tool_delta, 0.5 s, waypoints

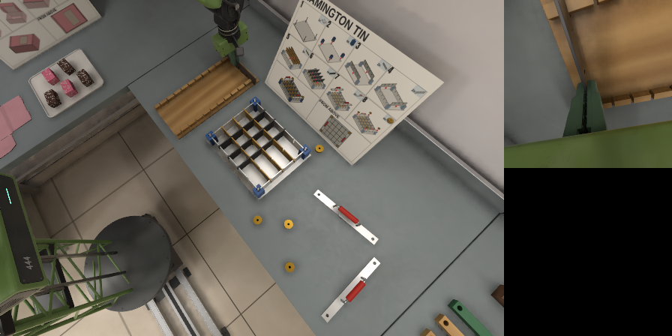R -112 678 631, 0 100 1, -78 0 -63, 2. Base. Camera 1556, -7 95 31, 100 7 0

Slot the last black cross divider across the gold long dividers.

R505501420500500500498 B500500500
